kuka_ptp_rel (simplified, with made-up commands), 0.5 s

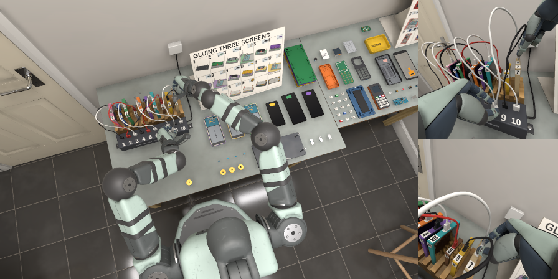R joints 114 5 52 58 29 -15 -9, 690 13 197, 0 45 -89, 100 0 0, 2, tips 13 29 104, 13 49 105, 6 38 53, -8 36 47. L joints 126 7 45 115 53 32 68, 552 63 135, 41 -45 -79, -74 -67 0, 4, tips 12 -28 104, 13 -51 105, 6 -38 52, -8 -36 47. Torso joints 695. Base. Camera 183 36 1253, 25 -10 -96, -28 -96 2

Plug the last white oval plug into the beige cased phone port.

R: PTP_REL {A1 -0.11, A2 -0.19, A3 -0.02, A4 -0.24, A5 0.00, A6 -0.05, A7 0.03}
R: GRIP(0.0)
L: PTP_REL {A1 -0.02, A2 0.03, A3 -0.02, A4 -0.05, A5 -0.06, A6 -0.01, A7 -0.09}
L: GRIP(0.0)
L: SET_thumb({thumb_x -1.9, thumb_y 0.2, thumb_z 0.0})
L: SET_index({index_x 0.7, index_y 0.7, index_z -1.0})
